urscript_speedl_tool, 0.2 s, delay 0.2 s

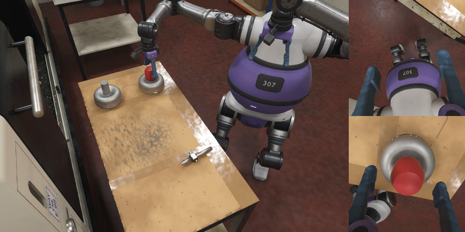R -121 759 1015, 0 100 0, -42 0 91, 100. L 316 497 717, 0 100 0, -94 0 35, 100. Camera 870, 0 74 68, 100 1 0

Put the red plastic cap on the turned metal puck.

speedl(in_tool([-0.001, 0.008, -0.144, 0.00, 0.00, 0.00]), a=5) # right
rq_move(1) # right
speedl(in_tool([0.000, 0.000, 0.000, 0.00, 0.00, 0.00]), a=5) # left
rq_move(0) # left
